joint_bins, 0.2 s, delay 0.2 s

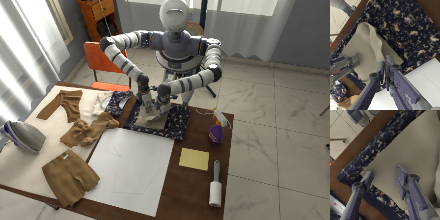R joints 138 25 56 109 -72 -64 114, 389 -104 31, -2 -2 -100, 67 74 -2, 50. L joints 124 13 83 67 -67 -89 11, 475 24 110, -14 -14 -98, 66 72 -20, 2. Torso joints 382. Camera 1167 271 1064, -59 -19 -78, -27 96 -3

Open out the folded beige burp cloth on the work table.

128 127 127 127 128 129 128 105 128 128 128 127 128 128 127 0 128
